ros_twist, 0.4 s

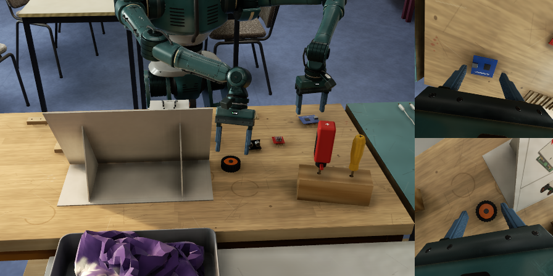R 650 -7 63, 42 -20 -88, -43 -90 0, 74. L 459 326 49, 0 0 -100, -4 -100 0, 74. Base. Camera 1770 -355 844, -82 20 -54, 24 97 0

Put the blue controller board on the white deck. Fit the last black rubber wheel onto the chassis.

right_twist: {linear: {x: -0.002, y: -0.001, z: -0.028}, angular: {x: 0.00, y: 0.00, z: 0.00}}
right_gripper: {position: 0.074}
left_twist: {linear: {x: 0.000, y: 0.000, z: -0.019}, angular: {x: 0.00, y: 0.00, z: 0.01}}
left_gripper: {position: 0.077}
cmd_vel: {linear: {x: 0.000, y: 0.000}, angular: {z: 0.000}}
